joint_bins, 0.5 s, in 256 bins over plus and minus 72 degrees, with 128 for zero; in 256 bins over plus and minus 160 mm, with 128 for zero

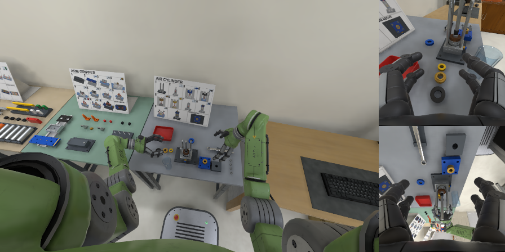R joints -1 -23 69 67 150 142 -46, 456 -91 180, 0 41 -91, -100 0 0, 119, tips 18 -68 146, 18 68 147, -18 68 147, -18 -68 147. L joints 39 4 29 41 113 -135 26, 466 237 79, 24 -90 -35, -97 -26 0, 73, tips 18 45 147, 18 -44 147, -18 -44 147, -18 44 147. Torso joints 807. Base. Camera 105 12 824, 58 8 -81, 14 -99 0

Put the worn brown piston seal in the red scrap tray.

128 128 128 128 128 128 128 242 128 128 128 128 128 128 128 128 128 128 128 128 117 114 143 137 134 124 141 149 128 128 128 128 128 128 128 128 128 128 128 128 128 128 128 128
